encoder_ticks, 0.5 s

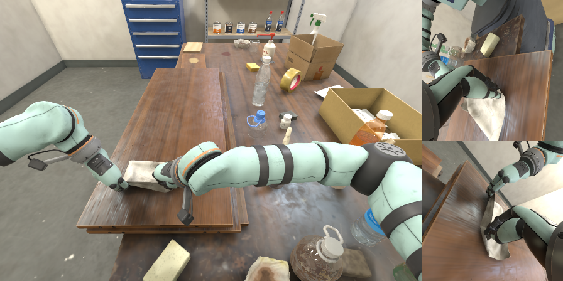R joints 90 33 -71 110 66 -73 57, 486 96 72, 23 0 -97, 45 89 11, 0, tips 11 42 101, 18 37 102, 4 47 107. L joints 71 75 -53 105 141 -89 -60, 485 225 72, 24 0 -97, 55 82 13, 0, tips 12 -35 106, 19 -41 105, 5 -41 106. Torso joints 148. Camera 219 0 482, 73 -2 -69, -2 -100 1
3076,2423,1235,3298,2799,1222,2699,0,11,42,101,18,37,102,4,47,107,2850,2902,1446,3248,3650,1031,1365,0,12,-35,106,19,-41,105,5,-41,106,148

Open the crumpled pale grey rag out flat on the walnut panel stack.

3071,2439,1237,3312,2800,1224,2696,31,13,17,105,18,60,106,3,61,105,2844,2912,1450,3243,3659,1026,1353,32,13,-17,104,17,-61,105,3,-61,105,148
